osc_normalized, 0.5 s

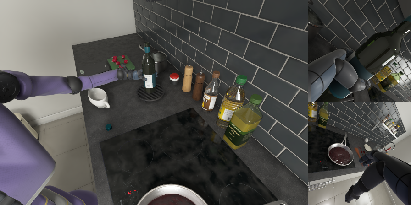R 413 30 359, 0 0 -100, 100 0 0, 83, tips 17 -11 104, 26 92 107, 7 92 107. L 373 765 118, 87 -50 -1, -50 -87 0, 60, tips 18 -8 105, 26 -83 106, 7 -83 106. Camera 689 54 629, -29 68 -68, 94 35 -4

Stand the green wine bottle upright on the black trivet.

[0.001, 0.002, -0.001, 0.000, 0.000, 0.000, -1.00, 0.000, 0.000, 0.000, 0.000, 0.000, 0.000, 0.000, 0.000, 0.000, 0.001, 0.002, -0.005, 0.000, 0.000, 0.000, -0.97, -0.014, 0.335, 0.052, 0.000, -0.253, 0.003, 0.000, -0.178, -0.016]
